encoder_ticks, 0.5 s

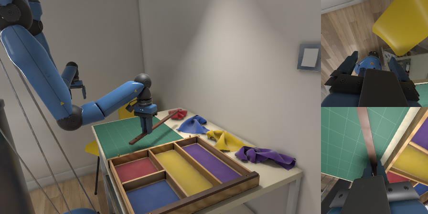R joints -9 11 100 0 -111 -26, 490 -150 884, 0 0 -100, 57 -82 0, 17. L joints 69 18 95 0 -112 -1, 245 639 905, 0 1 -100, 92 -39 0, 94. Torso joints 713. Base. Camera 195 -1021 1286, 37 88 -31, 91 -41 -7
1945,2172,3189,2051,785,1753,17,2828,2248,3125,2045,775,2031,94,713,0,0,2048

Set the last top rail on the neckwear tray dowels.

1999,2100,3274,2051,768,1902,0,2828,2248,3125,2045,775,2031,94,713,0,0,2048
